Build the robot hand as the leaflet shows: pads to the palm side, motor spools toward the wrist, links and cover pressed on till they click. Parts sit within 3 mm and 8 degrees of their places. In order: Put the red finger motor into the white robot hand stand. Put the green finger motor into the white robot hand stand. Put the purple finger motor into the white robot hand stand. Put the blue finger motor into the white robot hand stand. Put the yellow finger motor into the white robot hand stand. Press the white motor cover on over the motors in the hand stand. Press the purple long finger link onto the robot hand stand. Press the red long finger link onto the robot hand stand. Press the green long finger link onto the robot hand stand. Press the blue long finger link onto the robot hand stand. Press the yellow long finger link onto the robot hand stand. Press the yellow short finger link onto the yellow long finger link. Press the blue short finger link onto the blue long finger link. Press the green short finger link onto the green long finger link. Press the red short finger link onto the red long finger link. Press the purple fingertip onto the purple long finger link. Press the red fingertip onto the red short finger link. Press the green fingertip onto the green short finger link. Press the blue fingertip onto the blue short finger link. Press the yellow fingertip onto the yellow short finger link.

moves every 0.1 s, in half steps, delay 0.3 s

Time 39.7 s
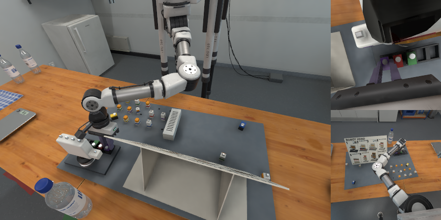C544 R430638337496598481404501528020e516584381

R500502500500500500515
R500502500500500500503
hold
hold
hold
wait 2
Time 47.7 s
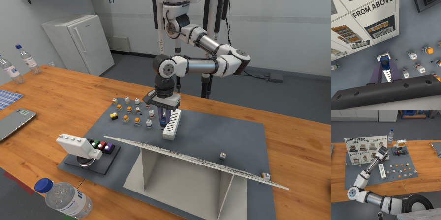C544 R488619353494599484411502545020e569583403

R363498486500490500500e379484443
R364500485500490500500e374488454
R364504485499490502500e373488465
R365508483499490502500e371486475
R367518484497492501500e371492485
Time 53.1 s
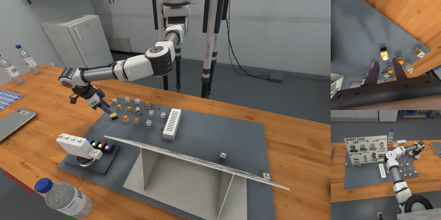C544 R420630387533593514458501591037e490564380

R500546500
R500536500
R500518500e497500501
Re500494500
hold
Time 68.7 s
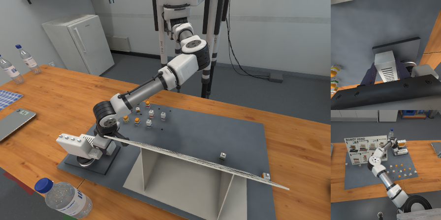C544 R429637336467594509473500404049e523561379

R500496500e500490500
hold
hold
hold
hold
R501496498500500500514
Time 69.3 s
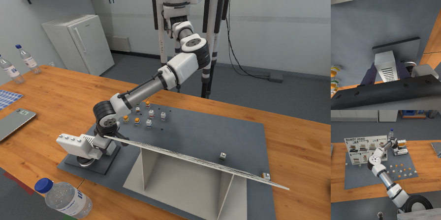C544 R429637336468594509473499404048e523560379

R501496498500500500506
hold
hold
R502502501
hold
hold
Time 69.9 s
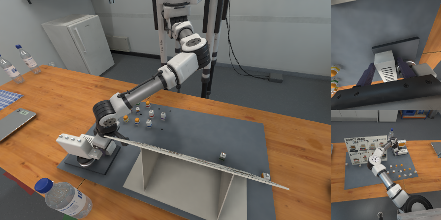C544 R430636336467594508473499404062e523560379

R499500502
hold
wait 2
R510472498
R523446502500500500484
R556438532499500497500
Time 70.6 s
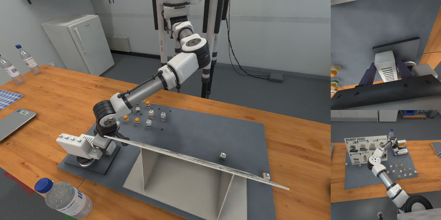C544 R430636336468594509473499404054e523560379

R585452569498502490500e589434527
R606466592497504483500e595422537
R612478597495504476500
R617490597494504473500
R618496597494504473500e571432552
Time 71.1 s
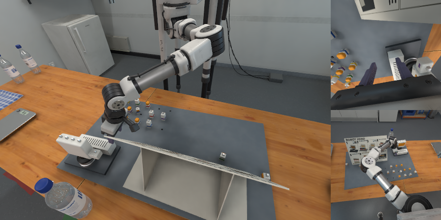C544 R439626342470595507473499404054e534551381

R620502598496504474500e567442555
R619508596496504474500e572470555
R610520587496504479500e576508550
R593528575497502483500e572526544
R559534549
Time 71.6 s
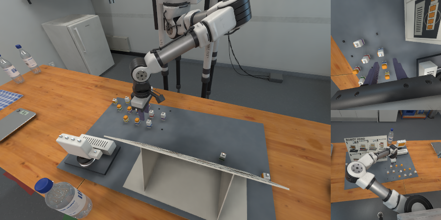C544 R468623366490599502469499405038e554533394

R529536524
R508526506
hold
hold
hold
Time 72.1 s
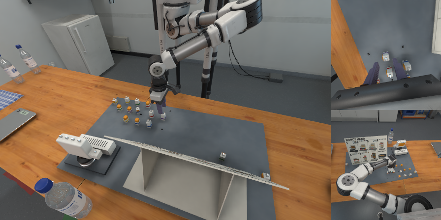C544 R487629382501600500468500405038e568537402

R501512498500502500500
R503526499
R503540499
R501546498
R498542499
R499532502
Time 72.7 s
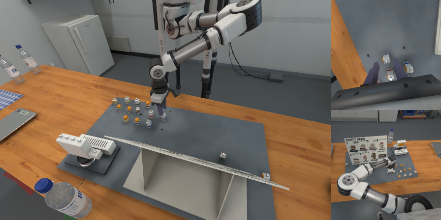C544 R488632382501600500467500406038e568539401

R500518500
hold
hold
R500500500500500500462
hold
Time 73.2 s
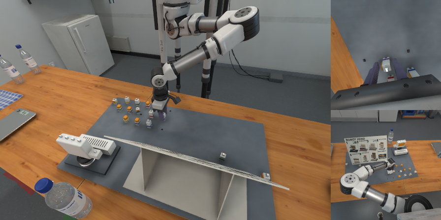C544 R488642382501600500467501406038e567545399

hold
hold
hold
hold
hold
hold
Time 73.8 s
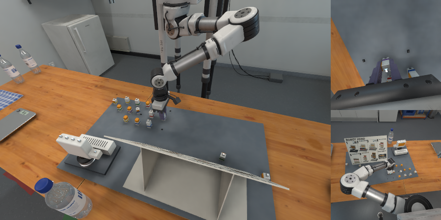C544 R488642382501600500467500406021e567545399

R494474495e496478500
R483446484e487464499
R457428454e466466483
R432430427500498500500e440478464
R413432410
R407438405
R405442404499498502500e408498452
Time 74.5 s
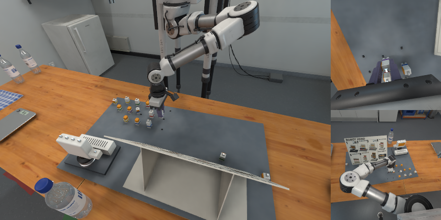C544 R484633378501600500467500405021e565540398

R404448402e402500455
R403450399498496499500e393502460
R403456399e384506465
R401458398497498501500
R403462399497498501500
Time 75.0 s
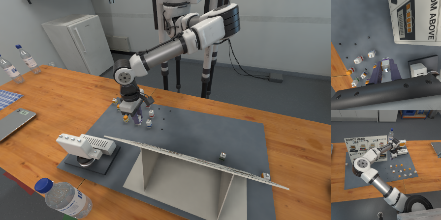C544 R461618354501600501469501405021e543539386

R408472402
R417482412e365522498
R442502439
R468514464
R492522483
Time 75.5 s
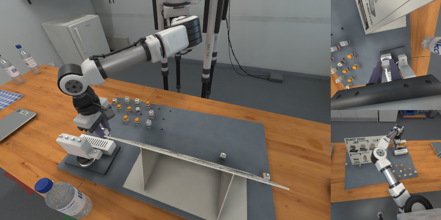C544 R437608329501600501471501404021e511543380

R499518493
R501512498
R500506500500498500500
hold
hold
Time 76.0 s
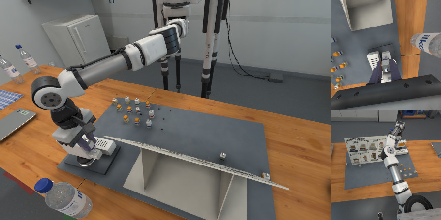C544 R429610321502600500471500404021e496548380

R500506500
R500512500500498500500
R500518500
R500520500
R502520501
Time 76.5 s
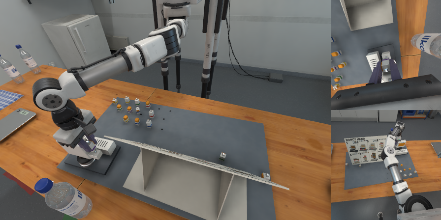C544 R429611321502600500472500404021e496548380

R499520502500500500500
R499512502
hold
hold
R499502502
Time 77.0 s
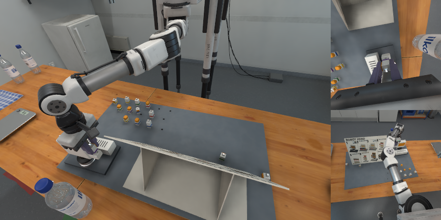C544 R429615320502600499473500404021e496550380

R499498502
R499496502
hold
hold
R499496502500500500514
R499496502500500500509
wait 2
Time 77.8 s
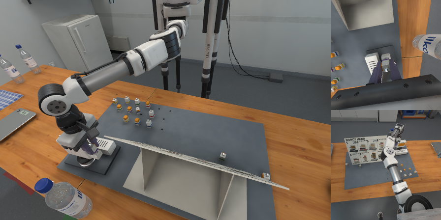C544 R429615320502600499473500404021e496550380

hold
hold
hold
hold
R500474500
R500444500
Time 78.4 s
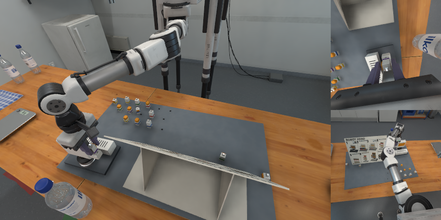C544 R429615321502600500473500404030e496550380

R503406503e497448507
R509390513500500500508e509440509
R529400544500502500500e556432508
R550436578e600440506
R568480601501502498500e627452511
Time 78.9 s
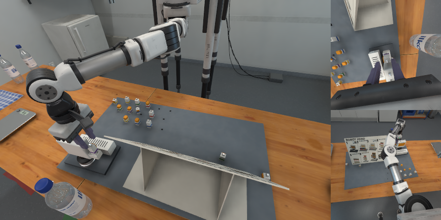C544 R429605321502600500473500404030e496545380

R572512612503502499500e627470516
R573536614503504499500e620480521
R572544612e609486525
R572550612e597490528
R571552609502502501500e592498530
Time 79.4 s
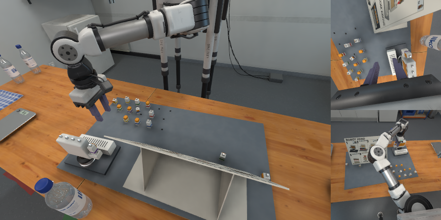C544 R443592342502600499471500404038e519531383

R570558608e584502532
R569564606502502501500e576504532
R567572600503502499500
R559580593
R544588568502502501500
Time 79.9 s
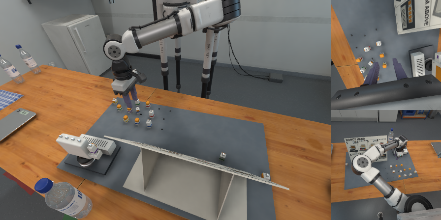C544 R461605369501600499469499405038e544529390

R527590543502502501500
R511572518e500532489
R504550506
R500524500
hold
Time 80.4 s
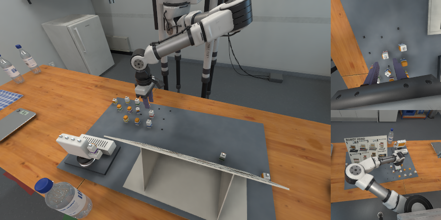C544 R472626387501600500467500405038e556535394

hold
hold
R500512500
R498526499
R498542499
R498548499
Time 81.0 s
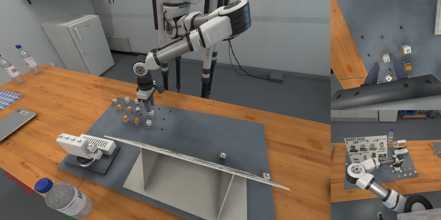C544 R472631387501600500467500405038e555538393

R500544500
R500532500e494514493
R500518500
R500506500
hold
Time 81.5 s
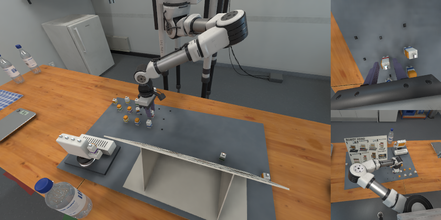C544 R472641387501600500467500406038e554545390

R502500501500500500462
hold
R500500500
hold
hold
hold
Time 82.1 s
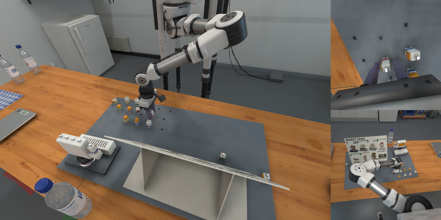C544 R472642387501600500467500406036e553545390

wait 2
R497476497
R492448490
R475424469e488460503
R457416445e469460495
R439414426500498500500e452468485
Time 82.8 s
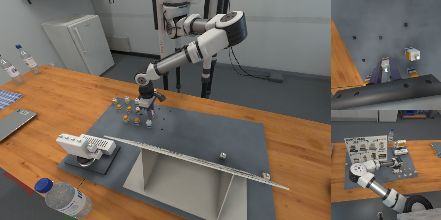C544 R472641387501600500467500406021e553545390

R432418417e446480480
R428426412500498500500e434486477
R427432410500496500500e429490477
R423434408e420492477
R424436406497498501500e413494478
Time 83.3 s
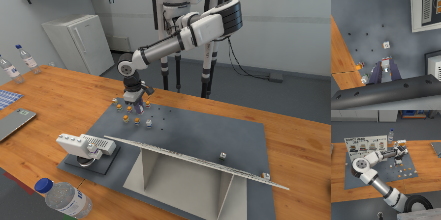C544 R461621373501600500468500405021e545536388

R422440405497498501500e405498481
R423444404e397504484
R421448403498496499500e386506490
R421454403e376512497
R428462408e371518503
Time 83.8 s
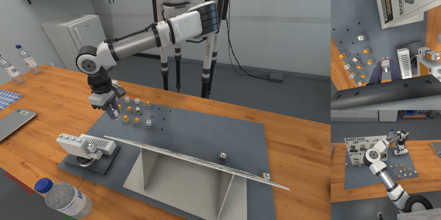C544 R444605352501600500470501404021e524535383

R438476419e376524512
R458496443497498501500
R475512469
R491520485
R498518495
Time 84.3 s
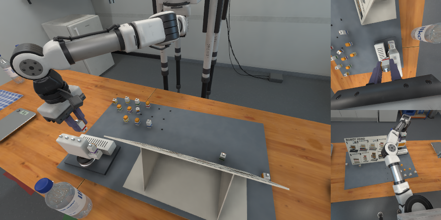C544 R423593327502600501473501404021e493539382

R501512498
R500506500
hold
R500502500
hold
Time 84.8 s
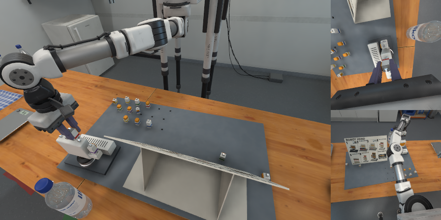C544 R420596323501600500473500404021e486542383

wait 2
R500506500499502497500
R497514501500502496500
R497520501500502496500
R498522499
R501520498
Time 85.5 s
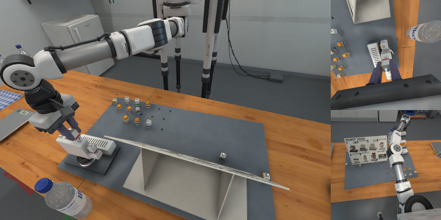C544 R420597323502600499473500404021e486543383

R499518502
R499510502
hold
hold
R497502501
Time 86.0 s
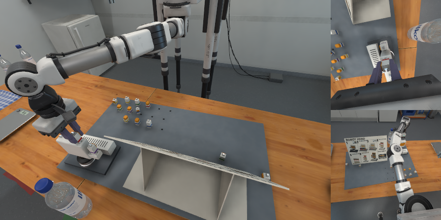C544 R420601323503600499472500404021e485545383

R497498501
R497496501
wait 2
R497496501501500498515
R497496501500500500509
R497496501500500500500
hold
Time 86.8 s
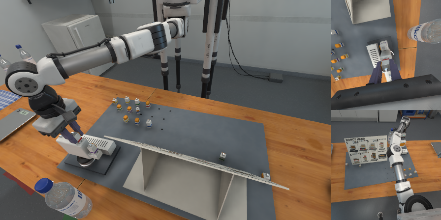C544 R420601323503600499472500404021e486545383

hold
hold
hold
hold
hold
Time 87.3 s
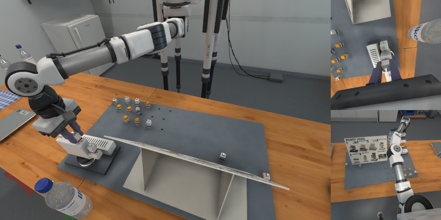C544 R420601323503600499472500404021e486545383

hold
hold
hold
R503500499
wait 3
R500474500
